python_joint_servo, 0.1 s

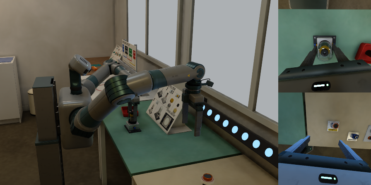R joints -21 133 28 85 129 -93 15, 540 -480 338, 0 0 -100, 0 -100 0, 128. L joints 114 55 -108 135 -79 82 -89, 431 254 87, 0 0 -100, -23 97 0, 69. Torso joints 551. Base. Camera 39 -1575 890, 22 92 -31, 97 -23 0
right.servo_j([-0.370, 2.321, 0.493, 1.486, 2.258, -1.628, 0.262])
right.gripper.move(0.128)
left.servo_j([1.986, 0.959, -1.877, 2.355, -1.376, 1.437, -1.561])
left.gripper.move(0.069)
torso.move(0.551)
base.move(0.000, 0.000, 0.000)

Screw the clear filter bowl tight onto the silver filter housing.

left.servo_j([2.019, 0.954, -1.919, 2.354, -1.369, 1.411, -0.915])
